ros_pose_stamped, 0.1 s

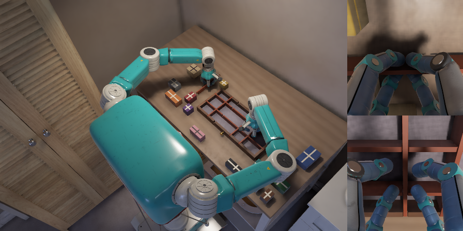R 500 -108 56, -1 0 -100, 71 70 0, 33, tips 0 -27 122, 19 0 122, 0 19 122, -20 0 122. L 565 271 27, 0 0 -100, -71 -71 0, 7, tips 0 10 122, 10 0 123, 0 -10 123, -10 0 123. Base. Camera -121 -517 1261, 27 50 -82, 77 -62 -13
right_pose: {position: {x: 0.4999, y: -0.1081, z: 0.0555}, orientation: {x: -0.386, y: -0.922, z: 0.002, w: 0.002}}
right_gripper: {position: 0.0329}
right_thumb: {thumb_x: 0.0000, thumb_y: -0.0272, thumb_z: 0.1224}
right_index: {index_x: 0.0195, index_y: 0.0000, index_z: 0.1218}
right_middle: {middle_x: 0.0000, middle_y: 0.0191, middle_z: 0.1217}
right_ring: {ring_x: -0.0196, ring_y: 0.0000, ring_z: 0.1216}
left_pose: {position: {x: 0.5649, y: 0.2706, z: 0.0274}, orientation: {x: -0.924, y: 0.383, z: 0.002, w: 0.000}}
left_gripper: {position: 0.0072}
left_thumb: {thumb_x: 0.0000, thumb_y: 0.0105, thumb_z: 0.1224}
left_index: {index_x: 0.0098, index_y: 0.0000, index_z: 0.1231}
left_middle: {middle_x: 0.0000, middle_y: -0.0101, middle_z: 0.1231}
left_ring: {ring_x: -0.0099, ring_y: 0.0000, ring_z: 0.1228}
base: {forward: 0.0000, left: 0.0000, turn_left: 0.000}

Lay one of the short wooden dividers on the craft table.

right_pose: {position: {x: 0.4992, y: -0.1091, z: 0.0553}, orientation: {x: -0.386, y: -0.923, z: 0.001, w: 0.002}}
right_gripper: {position: 0.0223}
right_thumb: {thumb_x: 0.0000, thumb_y: -0.0183, thumb_z: 0.1200}
right_index: {index_x: 0.0116, index_y: 0.0000, index_z: 0.1181}
right_middle: {middle_x: 0.0000, middle_y: 0.0117, middle_z: 0.1179}
right_ring: {ring_x: -0.0117, ring_y: 0.0000, ring_z: 0.1178}
left_pose: {position: {x: 0.5643, y: 0.2699, z: 0.0230}, orientation: {x: -0.924, y: 0.383, z: 0.001, w: 0.001}}
left_gripper: {position: 0.0000}
left_thumb: {thumb_x: 0.0000, thumb_y: 0.0030, thumb_z: 0.1183}
left_index: {index_x: -0.0047, index_y: 0.0000, index_z: 0.1152}
left_middle: {middle_x: 0.0000, middle_y: 0.0037, middle_z: 0.1151}
left_ring: {ring_x: 0.0038, ring_y: 0.0000, ring_z: 0.1153}
